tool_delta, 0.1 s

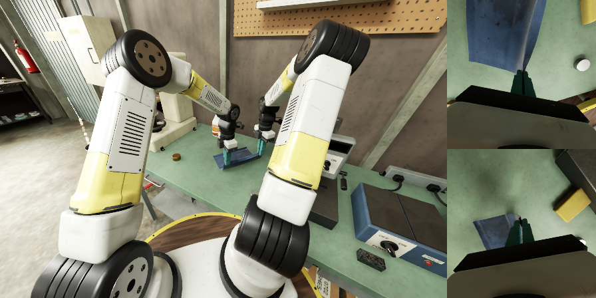R 201 486 666, 0 100 1, 40 1 -92, 8. L 18 486 585, 0 100 0, 40 0 -92, 2. Camera 569, 0 57 82, 100 0 0

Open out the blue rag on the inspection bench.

R500466485500500500499 L500464486500500500499
